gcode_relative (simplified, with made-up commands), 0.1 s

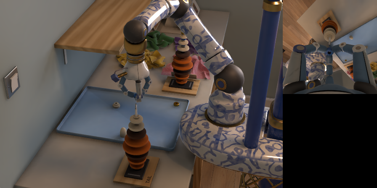R 341 253 336, 0 -1 -100, 50 -87 0, 16, tips 0 -17 132, 14 6 131, -14 7 132. Base. Camera -99 1492 1184, 27 -80 -54, -95 -32 -1

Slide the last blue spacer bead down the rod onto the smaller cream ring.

G91 G1 X-0.2 Y0.0 Z-0.9 A0.0 B0.0 C0.0 S1.0
